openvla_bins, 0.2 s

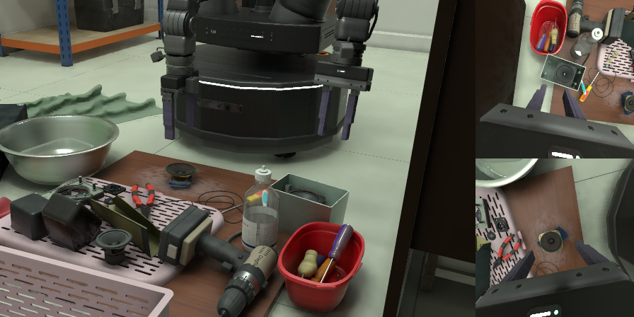R -146 -78 1340, -3 92 38, 40 -34 85, 98. L 206 -57 1124, -13 97 21, -88 -21 41, 40. Camera 615, 3 -92 -39

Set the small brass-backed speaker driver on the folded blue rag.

129 117 128 128 128 128 228 128 128 128 128 128 128 93
